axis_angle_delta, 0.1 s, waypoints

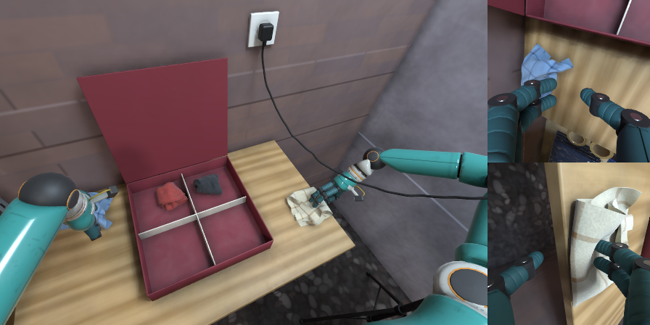R 464 -325 734, 8 62 -78, 10 77 63, 61, tips 0 -40 145, 12 38 147, -12 39 147. L 659 329 887, 37 2 -93, -93 -7 -37, 28, tips 0 23 145, 12 -22 147, -12 -22 147. Base. Camera 252 191 1447, 53 -39 -75, -51 -85 8

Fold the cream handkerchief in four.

right position: -0.4 -2.5 -0.7; rotation: 0.98 -0.18 0.00 4.7; gripper: 5.4; thumb: 0.0 0.6 0.0; index: 0.0 -0.4 0.0; middle: 0.0 -0.4 0.0
left position: -0.1 -0.1 0.1; rotation: 0.08 0.51 -0.86 0.7; gripper: 2.8; thumb: 0.0 0.0 0.0; index: 0.0 0.0 0.0; middle: 0.0 0.0 0.0
base: 0.0 0.0 0.0
